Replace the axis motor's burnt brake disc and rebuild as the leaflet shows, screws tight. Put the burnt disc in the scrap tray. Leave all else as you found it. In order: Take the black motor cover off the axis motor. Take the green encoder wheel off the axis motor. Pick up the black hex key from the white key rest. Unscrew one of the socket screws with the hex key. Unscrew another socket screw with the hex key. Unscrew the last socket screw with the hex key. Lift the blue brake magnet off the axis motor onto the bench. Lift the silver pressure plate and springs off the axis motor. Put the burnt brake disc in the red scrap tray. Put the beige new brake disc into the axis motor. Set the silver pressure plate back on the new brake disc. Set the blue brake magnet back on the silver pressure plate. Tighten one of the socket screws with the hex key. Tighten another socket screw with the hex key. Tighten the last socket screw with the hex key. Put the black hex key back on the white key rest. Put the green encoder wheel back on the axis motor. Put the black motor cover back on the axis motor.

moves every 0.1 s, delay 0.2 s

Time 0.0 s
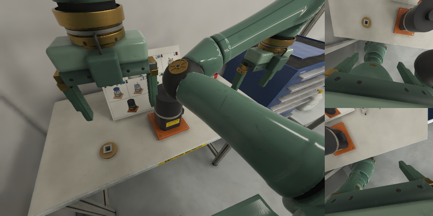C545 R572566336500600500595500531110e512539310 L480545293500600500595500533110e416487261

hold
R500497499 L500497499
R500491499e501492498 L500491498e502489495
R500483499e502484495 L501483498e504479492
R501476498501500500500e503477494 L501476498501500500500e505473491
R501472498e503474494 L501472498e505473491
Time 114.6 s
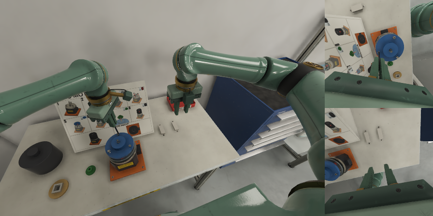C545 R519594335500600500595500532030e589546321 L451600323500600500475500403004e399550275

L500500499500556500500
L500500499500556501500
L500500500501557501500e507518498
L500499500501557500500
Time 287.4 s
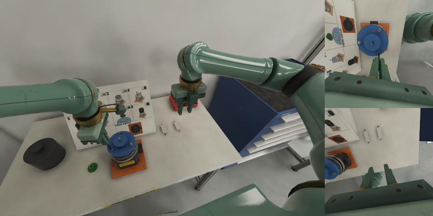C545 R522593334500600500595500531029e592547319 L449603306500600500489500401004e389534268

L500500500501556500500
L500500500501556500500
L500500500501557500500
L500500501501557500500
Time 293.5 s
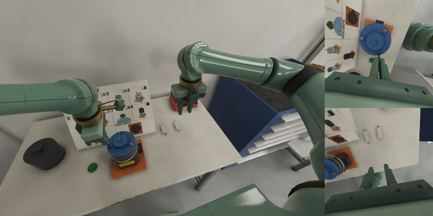C545 R522593334500600500595500531029e592547319 L449603306500600500526500403004e390529268

hold
hold
hold
L500496499
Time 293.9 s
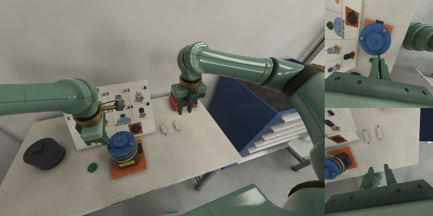C545 R522593334500600500595500531029e592547319 L449603306500600500530500405004e391529268

L500492499501496500500
L500485499501480500500
L500482500500463499500
L502487507499453499500
L505493516499451500500
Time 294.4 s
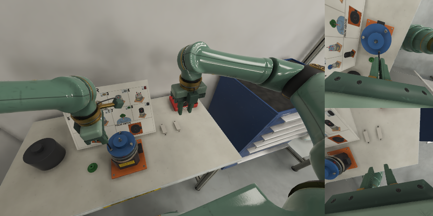C545 R522593334500600500595500531029e592547319 L449599306500600501547501412004e391523267

L507497526499451500500
L508499532500452500500
L508499533501452500500
L508500530501451500500
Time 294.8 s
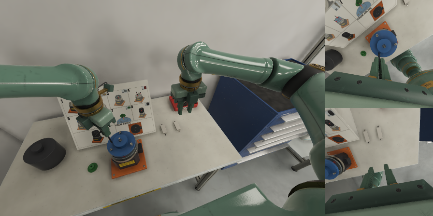C545 R522593334500600500595500531029e592547319 L450596314500600499593500463004e399517272

L505502520501451499500
L502506510501451499500
L500508503501452500500
L500508500500455500500e507496502
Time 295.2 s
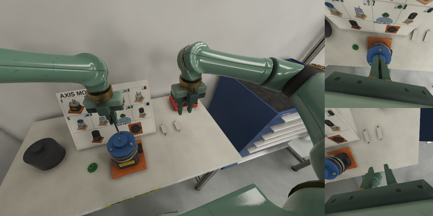C546 R522593334500600500595500531029e592547319 L453597325500600500595500532004e408514276

L500505499500470500500e502500501
hold
L500500499
hold
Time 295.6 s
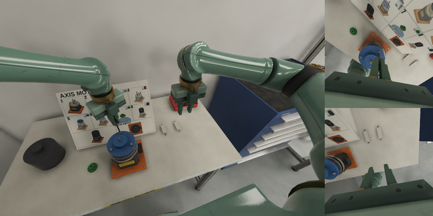C545 R522593334500600500595500531029e592547319 L453599326500600500567500574004e410513277

hold
L500500500
L500501500
L500503500
L500503500
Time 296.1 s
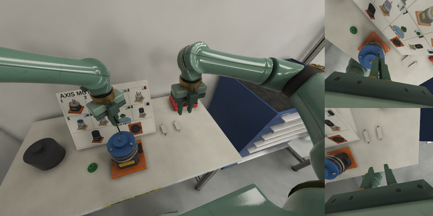C545 R522593334500600500595500531029e592547319 L453600326500600500566500575004e410513277

L500502500
L500501499500503500500
L500501499500522500500
L500500500500542500500
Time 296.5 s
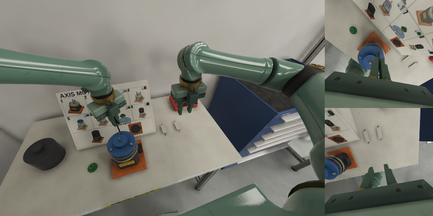C545 R522593334500600500595500531029e592547319 L453601326500600500567500574004e410514277

L500500500500553500500
L500500500500556500500
L500500500500556500500
L500499500500556500500
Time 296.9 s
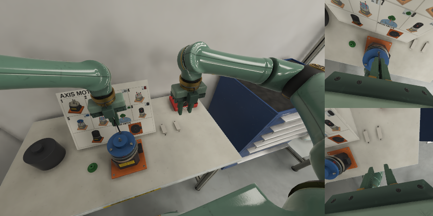C545 R522593334500600500595500531029e592547319 L453601326500600500599500515004e406521278

L500499500500555500500
L500499500500556500500
L500500500501555500500
L500500500501555500500
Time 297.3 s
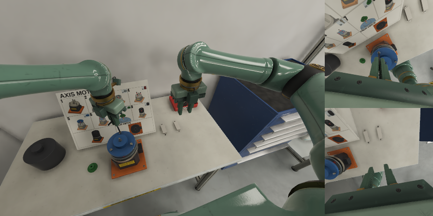C545 R522593334500600500595500531029e592547319 L453601326500600499579500439004e403529277

L500500500501555500500
L500500500501555500500
L500499500501556500500
L500499500501555500500
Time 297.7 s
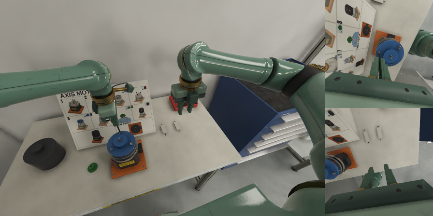C545 R522593334500600500595500531029e592547319 L453601326500600500512500401004e401536277

L500500500501555501500
L500500500501555501500
L500500500501555501500
L500500500501556500500
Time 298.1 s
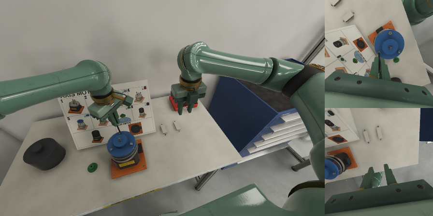C545 R522593334500600500595500531029e592547319 L453601326500600500438500422004e401542277

L500500500501555500500
L500500500501556500500
L500499500501555500500
L500499500501556500500
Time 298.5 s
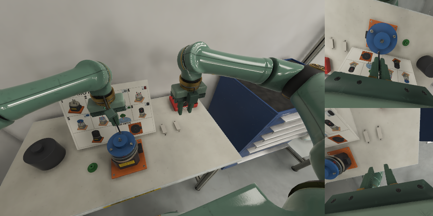C545 R522593334500600500595500531029e592547319 L453601326500600500400500490004e401549276

L500500500501555501500
L500500500501556501500
L500500500501555500500
L500500500500552500500
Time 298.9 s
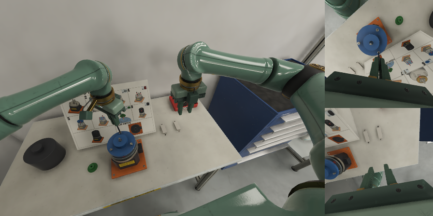C545 R522593334500600500595500531029e592547319 L453601326500600500418500557004e402553276

L500498500501533500500
L500496500501513500500
L500495499500496500500
L500496499499473500500
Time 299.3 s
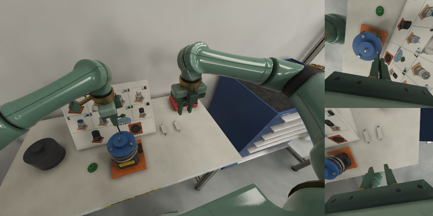C545 R522593334500600500595500531029e592547319 L453601326500600501464499593004e403558275

L500498499499453500500
L500499500500444500500
L500499500500444499500
L500499500500443499500
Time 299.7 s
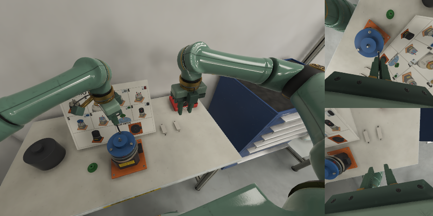C545 R522593334500600500595500531029e592547319 L453600326500600500420500560004e402552276

L500499499500443499500
L501499499500444500500
L501499499499444500500
L501499499499444499500
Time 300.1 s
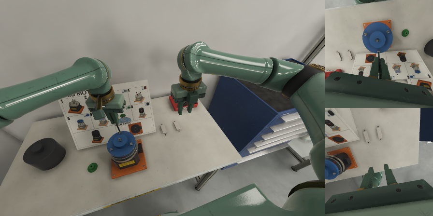C545 R522593334500600500595500531029e592547319 L453600326500600501402500483004e400545276

L500499500500444499500
L499500500500443500500
L500500499499443500500
L501499499499443500500
